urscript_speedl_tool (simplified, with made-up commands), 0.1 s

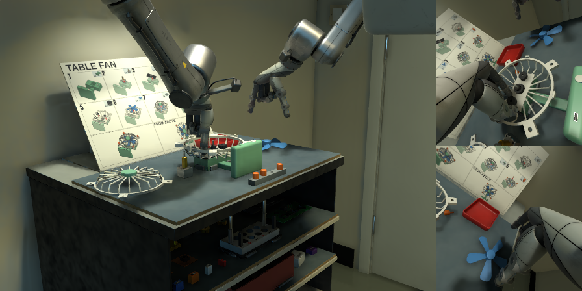R 137 233 1297, 0 100 0, -73 0 68, 74, tips 9 -10 133, 17 112 134, 6 47 80, -11 43 71. L -40 283 1095, 0 100 0, 8 0 -100, 10, tips 15 -32 134, 17 -68 135, 7 -47 80, -11 -43 71. Camera 346, 0 25 97, 100 2 0

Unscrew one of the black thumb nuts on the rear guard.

right: speedl(in_tool([0.000, 0.000, 0.000, 0.00, 0.00, 0.00]), a=5)
right: rq_move(74)
right: set_thumb([0.000, 0.000, 0.000])
right: set_index([0.000, 0.000, 0.000])
right: set_middle([0.000, 0.000, 0.000])
right: set_ring([0.000, 0.000, 0.000])
left: speedl(in_tool([-0.009, -0.004, -0.001, -0.03, -0.03, -0.14]), a=5)
left: rq_move(231)
left: set_thumb([0.000, 0.000, 0.000])
left: set_index([-0.001, 0.009, 0.001])
left: set_middle([0.000, 0.000, 0.000])
left: set_ring([0.000, 0.000, 0.000])
